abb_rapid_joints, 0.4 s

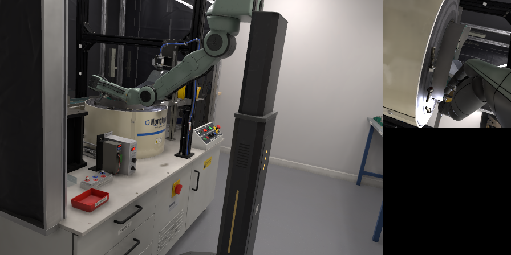R joints -1 45 55 -72 -92 10, 711 -221 352, -55 -71 -44, 77 -63 6, 11, tips 19 35 148, 21 77 150, 8 53 89, -13 48 80. Torso joints 675. Base. Camera -389 1190 638, 41 -88 -23, -89 -44 10
MoveAbsJ [-1.2,44.5,54.7,-71.5,-92.5,10.3], vmax, fine, tool0;
g_MoveTo 10.6;
Set_thumb [19.3,35.3,148.4];
Set_index [20.6,77.3,150.3];
Set_middle [7.9,52.6,89.1];
Set_ring [-13.4,48.3,79.7];
Set_torso [674.8];
Set_base [0.0,0.0,0.0];

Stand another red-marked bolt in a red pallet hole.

MoveAbsJ [-0.9,44.5,52.3,-71.5,-91.3,12.4], vmax, fine, tool0;
g_MoveTo 11.1;
Set_thumb [19.6,35.1,148.8];
Set_index [20.6,77.2,150.2];
Set_middle [7.8,52.7,89.3];
Set_ring [-13.4,48.7,79.4];
